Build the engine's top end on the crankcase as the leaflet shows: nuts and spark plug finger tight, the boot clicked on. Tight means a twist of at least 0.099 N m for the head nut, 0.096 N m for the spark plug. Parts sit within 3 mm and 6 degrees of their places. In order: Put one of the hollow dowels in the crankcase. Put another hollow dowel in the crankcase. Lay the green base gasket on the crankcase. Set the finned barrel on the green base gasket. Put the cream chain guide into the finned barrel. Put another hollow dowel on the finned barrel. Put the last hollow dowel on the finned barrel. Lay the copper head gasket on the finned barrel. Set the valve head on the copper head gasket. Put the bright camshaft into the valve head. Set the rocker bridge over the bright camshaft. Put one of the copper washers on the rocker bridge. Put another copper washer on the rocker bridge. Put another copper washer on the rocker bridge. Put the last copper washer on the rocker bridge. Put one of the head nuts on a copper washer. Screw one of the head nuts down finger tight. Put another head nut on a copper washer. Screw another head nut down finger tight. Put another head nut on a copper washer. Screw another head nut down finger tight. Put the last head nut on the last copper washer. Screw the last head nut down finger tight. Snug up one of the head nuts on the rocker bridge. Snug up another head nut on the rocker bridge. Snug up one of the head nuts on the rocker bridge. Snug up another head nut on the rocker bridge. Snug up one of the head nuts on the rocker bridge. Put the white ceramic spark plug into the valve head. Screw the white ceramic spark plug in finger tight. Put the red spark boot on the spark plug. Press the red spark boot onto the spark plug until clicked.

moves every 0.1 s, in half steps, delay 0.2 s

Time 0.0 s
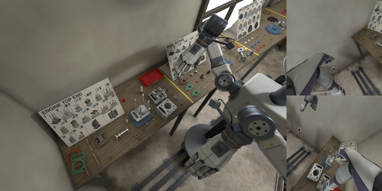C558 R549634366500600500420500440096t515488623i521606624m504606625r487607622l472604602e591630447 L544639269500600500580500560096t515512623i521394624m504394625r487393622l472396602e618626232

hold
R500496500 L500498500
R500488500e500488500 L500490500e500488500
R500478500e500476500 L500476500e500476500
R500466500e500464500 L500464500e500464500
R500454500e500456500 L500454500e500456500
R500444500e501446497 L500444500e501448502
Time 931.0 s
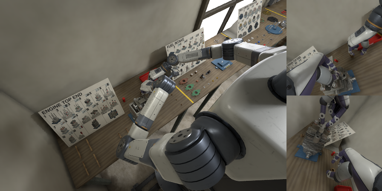C558 R510703397481597485408477469016t523525625i521567626m507544574r490540566l479539560e613627399 L502679364500600500572500431000t516465624i517445625m506455563r490457556l478458551e480657278

hold
hold
L500500500
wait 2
L500502500
L500506500
L500510500
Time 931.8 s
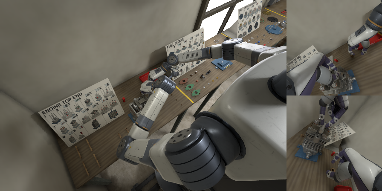C558 R510703397481597485408477469016t523525625i521567626m507544574r490540566l479539560e613627399 L502680364500600500573500432000t516465624i517445625m506455563r490457556l478458551e480658278

L500512500
L500510500
L500508500
L499506501
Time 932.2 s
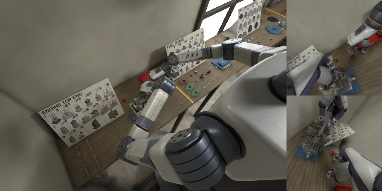C558 R510703397481597485408477469016t523525625i521567626m507544574r490540566l479539560e613627399 L502681364500600500573500432000t516465624i517445625m506455563r490457556l478458551e480658278

L499506501
hold
L500502500
hold
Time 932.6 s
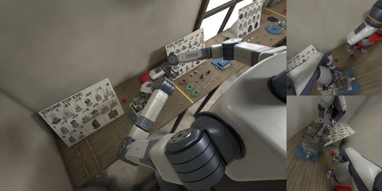C558 R510703397481597485408477469016t523525625i521567626m507544574r490540566l479539560e613627399 L502682364500600500573500432000t516464623i517446625m506455563r490457556l478458551e481658277

hold
L503500497503500503500
L504500496504500507500
L504500496505500509500
L504500496505500509500t500493498i501509497
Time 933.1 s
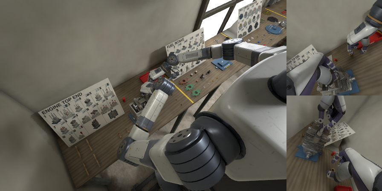C558 R510703397481597485408477469016t523525625i521567626m507544574r490540566l479539560e613627399 L502683364500600500573500432000t516463623i517446625m506455563r489457556l478458550e481658277

L503502497
L500504497
L497504500t500491498
L499506499t500492498
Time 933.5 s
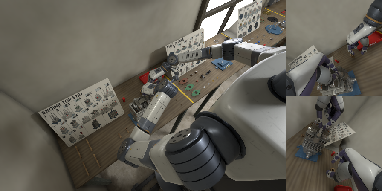C558 R510703397481597485408477469016t523525625i521567626m507544574r490540566l479539560e613627399 L503683363494600504573507432000t516462623i517448625m506455563r489457556l478458550e481659276

hold
Li502509496
hold
hold
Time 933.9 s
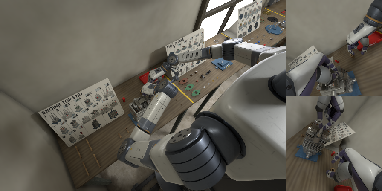C558 R510703397481597485408477469016t523525625i521567626m507544574r490540566l479539560e613627399 L503683364494600504573507432000t516462623i517448625m506455563r489457556l478458550e481659276

Lt500496499i500505499
Lt500499500i499500500
Lt500502500i499498500
Lt500504500i500496500
Lt500509500i499489500m500500502r500501502l500501501
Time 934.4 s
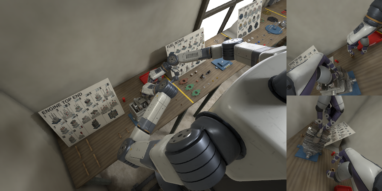C558 R510703397481597485408477469016t523525625i521567626m507544574r490540566l479539560e613627399 L503683364494600504573507432000t516462624i517447625m506455563r489457556l478458550e481659276

L500500500t500510500i499488500m500503504r501503503l500502505
Lt500505501i499492500m500500505r500502506l500502504
Lm500500504r500501506l500501505
L501500501500496500500m500498505r500500506l500501505
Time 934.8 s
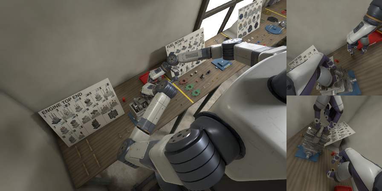C558 R510703397481597485408477468016t523525625i521567626m507544574r490540566l479539560e612627399 L503684363494600504573507432010t515472624i516435625m506457566r490459558l478460553e481659276

L501498501500490497500m500500506r500500504e504500510
L500498500497484494500
L499498501496482493500m500501503r500500501
L499500501496482493500
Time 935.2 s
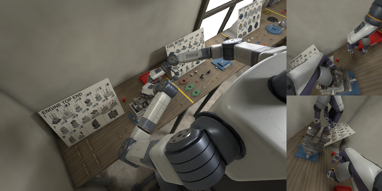C558 R510703397481597485408477469016t523525625i521567626m507544574r490540566l479539560e613627399 L503684364495600504576506435011t516471625i516434625m507456572r490460565l478461559e482659276

L499502499496482493500
L500500497496486496500
hold
L500500500
